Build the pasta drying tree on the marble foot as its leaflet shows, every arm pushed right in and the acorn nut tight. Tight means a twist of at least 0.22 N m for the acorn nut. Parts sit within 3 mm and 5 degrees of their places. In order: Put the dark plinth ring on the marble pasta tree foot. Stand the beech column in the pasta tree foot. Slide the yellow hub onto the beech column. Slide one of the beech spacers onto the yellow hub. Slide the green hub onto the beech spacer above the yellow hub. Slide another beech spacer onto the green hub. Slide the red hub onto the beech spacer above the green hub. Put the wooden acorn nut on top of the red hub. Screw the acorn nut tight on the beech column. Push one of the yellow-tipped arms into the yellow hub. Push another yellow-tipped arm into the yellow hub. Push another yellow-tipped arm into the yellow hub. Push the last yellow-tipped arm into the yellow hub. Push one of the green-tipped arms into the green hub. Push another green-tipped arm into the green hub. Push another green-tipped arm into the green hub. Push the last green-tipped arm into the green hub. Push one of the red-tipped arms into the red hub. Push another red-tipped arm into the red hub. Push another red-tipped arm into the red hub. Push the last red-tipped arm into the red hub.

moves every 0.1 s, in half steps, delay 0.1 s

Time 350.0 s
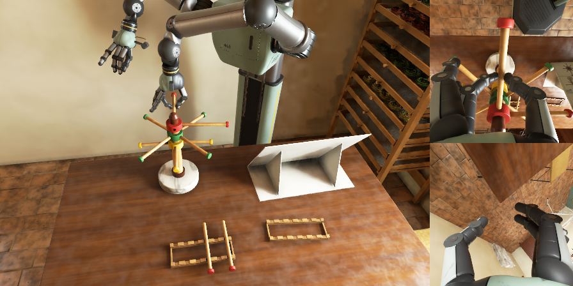C543 R408660527471587460477453415048t500466645i523532646m500531647r477602629e414595627 L462684501500600500600500509006t500513644i523422645m500489646r477416643e535588491

Lm500499500
hold
Lt500501500m500499500r500501500
Li500498499m500499500r500499500
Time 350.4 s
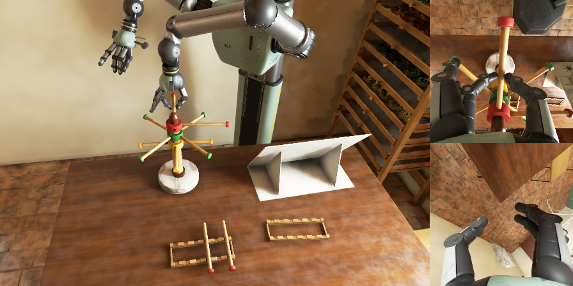C543 R408660527471587460477453415048t500466645i523532646m500531647r477602629e414595627 L463684500500600500600500509010t500514645i523422645m500487647r477415643e535588491

Lt500505500i500495498m500496500r500498499
Lt500504500r500496498
Li500491495r500493496
Li500489493r500492494
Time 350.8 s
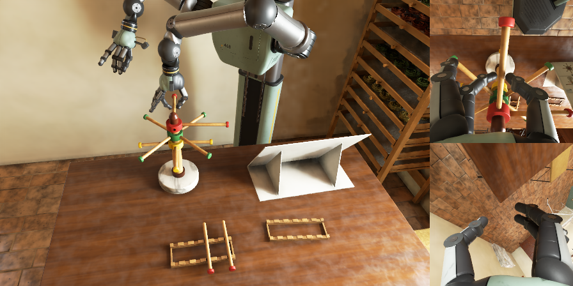C543 R408660527471587460477453415048t500466645i523532646m500531647r477602629e414595627 L463684500500600500600500509017t500518645i523418644m500483647r477413641e535588491

Li500488492r500489491
Li500488491
L504488501i500489492
L504468501i500492494r500494496
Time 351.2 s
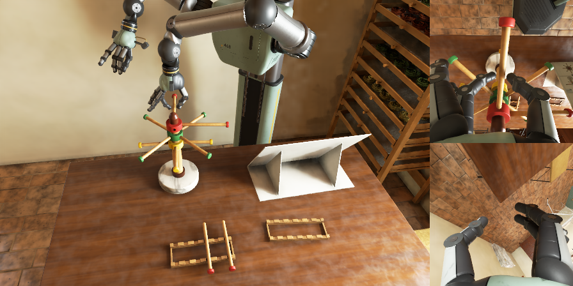C543 R408660527471587460477453415048t500466645i523532646m500531647r477602629e414595627 L463684500500600500600500509018t500519645i523404635m500483647r477407637e535588491

L511456494500506500500i500495496e513474514
L521456484500518500500
L532464475500526500500r500494495
L539472468500530500500i500499499
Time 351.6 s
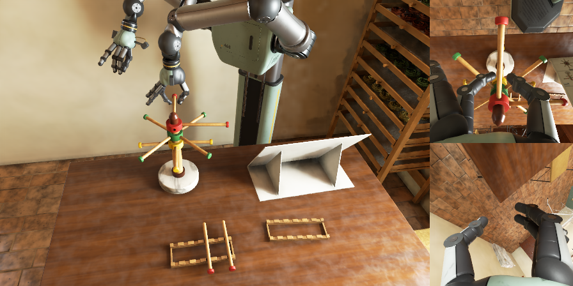C543 R408660527471587460477453415048t500466645i523532646m500531647r477602629e414595627 L465675498500600500600500500018t500519645i523399630m500483647r477402633e541582492

L540476464500534500500
L544478463500538500500
L550478462500546500500i500498498
L558476454500556500500e551472500
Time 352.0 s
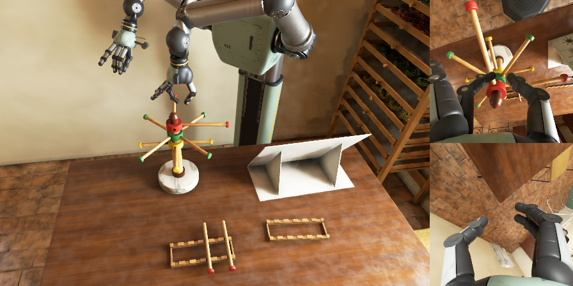C543 R408660527471587460477453415048t500466645i523532646m500531647r477602629e414595627 L474670490500600500596500473018t500519645i523399631m500483647r477398630e551577490

L563474447500564500500e552470506
L565474445500568500500e551474502
L563478445500570500500e547488491
L561478447500572500500e548498483
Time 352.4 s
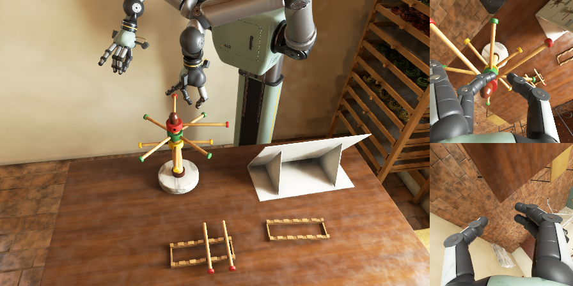C543 R409659527471587460477453415048t500466645i523532646m500531647r477602629e414595627 L487665479500600500573500431018t500519645i523399631m500483647r477398630e563572490

L559480448500572498500e544510477
L559482450500570498500e541516472
L559486450500572500500e540512478
L557488450498572500500e539502490
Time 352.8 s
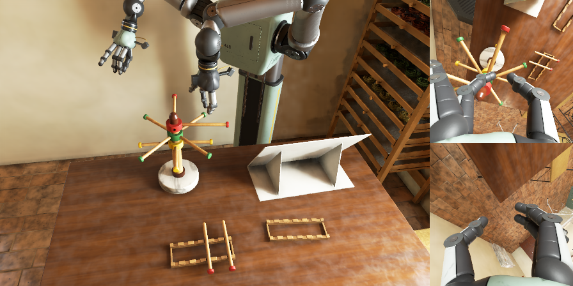C543 R408660527471587460477453415048t500466645i523532646m500531647r477602629e414595628 L499661467500600501528501404018t500519645i523399631m500483647r477398630e574574485

L559492450498572500500e537506489
L560498452500570498500e533506491
L559506450500570498500e532510488
L557514450498572500500e531516484
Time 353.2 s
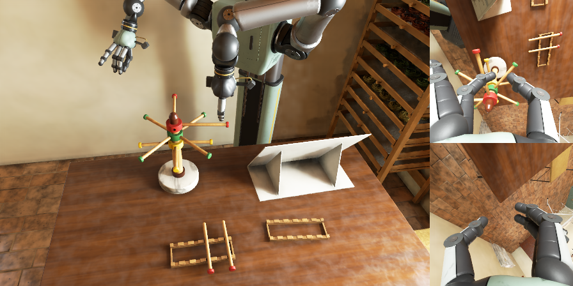C543 R409659527471587460477453415048t500466645i523532646m500531647r477602629e414595628 L511661456500600500475500403018t500519645i523399631m500483647r477398630e583575482

L557526450500572500500e532524477
L559534450500570500500e530528476
L557546450498570500500e531536471
L554558455498570500500e529540470
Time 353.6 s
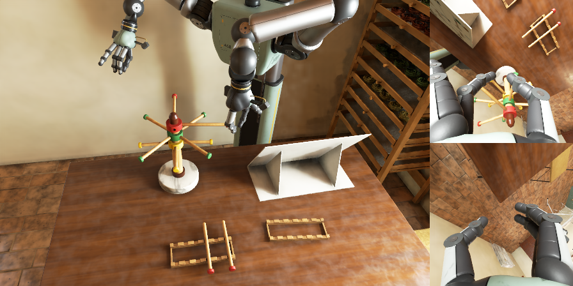C543 R409659527471587460477453415048t500466645i523532646m500531647r477602629e414596628 L523667445500600500430500429018t500519645i523399631m500483647r477398630e591581477

L551570457500572500500e526548466
L547584458498570500500e525562460
L544596463498558500500e524576457
L541602468498536500500e522580459
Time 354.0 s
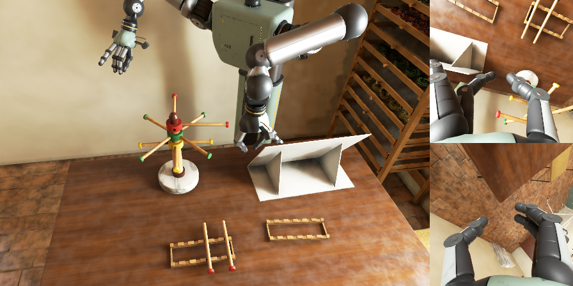C543 R409660527471587460477453415048t500466645i523532646m500531647r477602629e414596628 L534684435500600500404500473018t500519645i523399631m500483647r477398630e598594469

L535606473498516500500e521582463
L532610477500506500500e512582467
L527614480e509584472
L521614484498500500500e505590475
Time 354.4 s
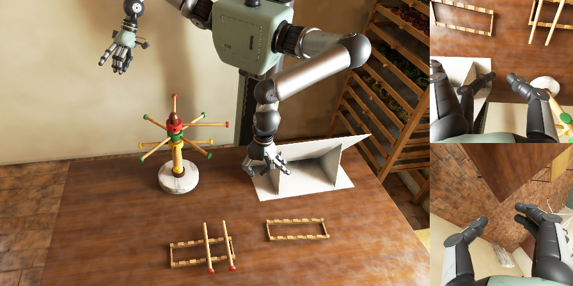C543 R409659527471587460477453415048t500466645i523532646m500531647r477602629e414596628 L541708429500600501401500485018t500519645i523399631m500483647r477398630e602612462

L518608488e502580481
L515602491e493574485
L511588492
L509568494
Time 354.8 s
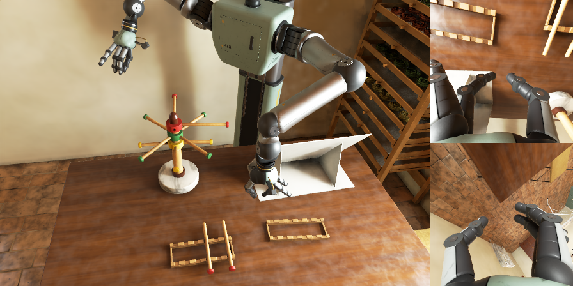C543 R409659527471587460477453415048t500466645i523532646m500531647r477602629e414595628 L544731426501600501401501485018t500519645i523399631m500483647r477398630e601627459

L506540499
L502516502
hold
hold
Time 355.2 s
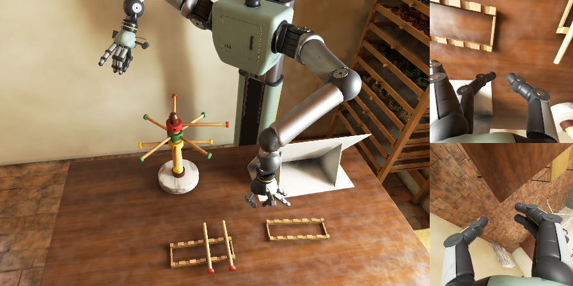C543 R409659527471587460477453415048t500466645i523532646m500531647r477602629e414595628 L545739425500600500401500485018t500519645i523399631m500483647r477398630e601630459

hold
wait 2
L498498502
hold
L498498502
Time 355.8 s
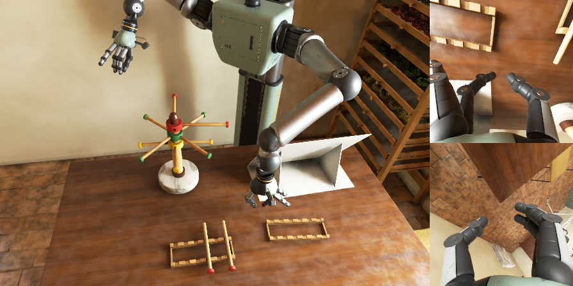C543 R409659527471587460477453415048t500466645i523532646m500531647r477602629e414595628 L545739425500600500401500485018t500519645i523399631m500483647r477398630e600630459

hold
hold
hold
B506500500
B516499500
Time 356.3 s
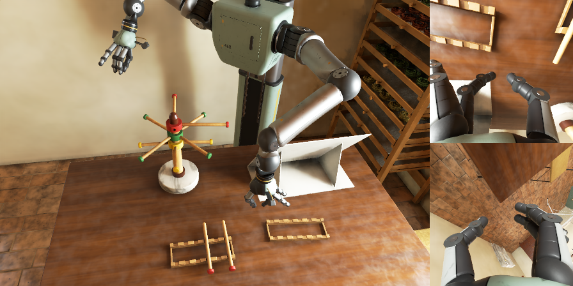C543 R409659527471587460477453415048t500466645i523532646m500531647r477602629e413595627 L545739425500600500401500485018t500519645i523399631m500483647r477398630e600630458

B528497500
B537496500
B545496500
B549496499
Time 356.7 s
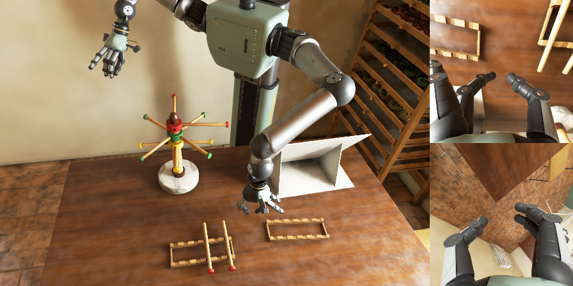C543 R398660515471587460477453415048t500466645i523532646m500531647r477602629e403595615 L534739413500600500401500485018t500519645i523399631m500483647r477398630e589630447

B550496499
B548496500
B543497500
B536497500
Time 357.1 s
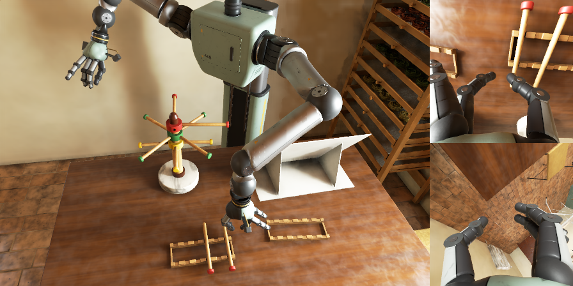C543 R385660499471587460477453415048t500466645i523532646m500531647r477602629e390596600 L521739397500600500401500485018t500519645i523399631m500483647r477398630e577630431

B527498500
B515499500
hold
hold
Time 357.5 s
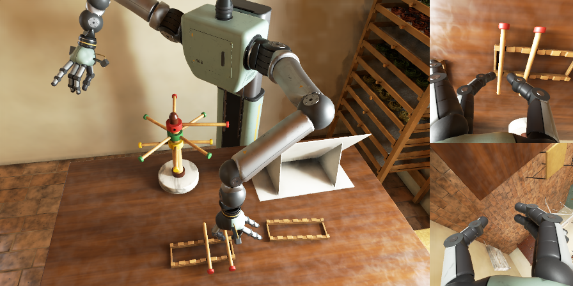C543 R379660493471587460477453415048t500466645i523532646m500531647r477602629e385596595 L515739391500600500401500485018t500519645i523399631m500483647r477398630e572630425

hold
hold
hold
hold
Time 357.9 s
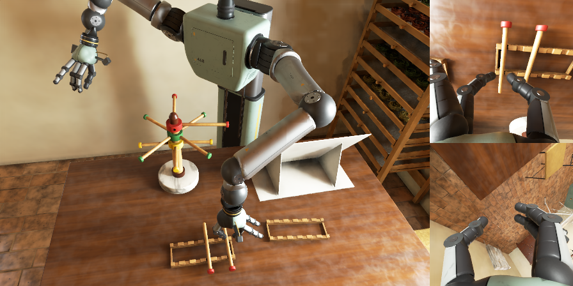C543 R380659494471587460477453415048t500466645i523532646m500531647r477602629e385595594 L516739392500600500401500485018t500519645i523399631m500483647r477398630e571630425

hold
hold
L500514502
L500532500
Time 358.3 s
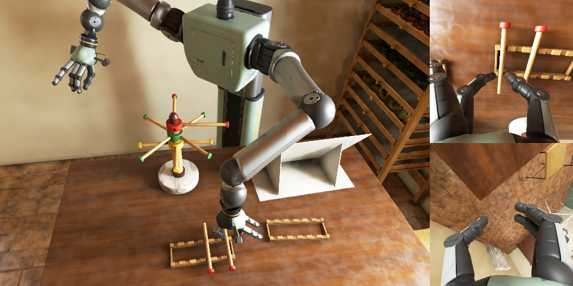C543 R380659494471587460477453415048t500466645i523532646m500531647r477602629e385595594 L516740392500600500401500485018t500519645i523399631m500483647r477398630e571631425

L498540500
R500500500 L498538500
L500532502
L502528502
